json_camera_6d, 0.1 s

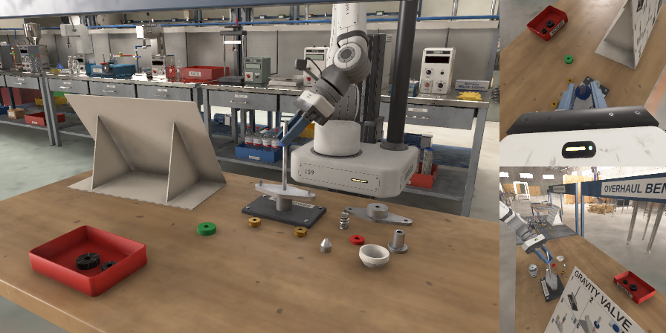R 81 -66 936, -66 74 12, -17 -31 94, 29. Base. Camera 420, -1 -95 -31
{"arm": {"position": [0.081, -0.066, 0.936], "rotation": [-0.729, -0.602, -0.326, -0.166, -0.307, 0.937], "gripper": 0.029}, "base": [0.000, 0.000, 0.000]}

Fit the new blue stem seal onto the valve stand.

{"arm": {"position": [0.081, -0.061, 0.937], "rotation": [-0.729, -0.602, -0.326, -0.166, -0.306, 0.937], "gripper": 0.027}, "base": [0.000, 0.000, 0.000]}
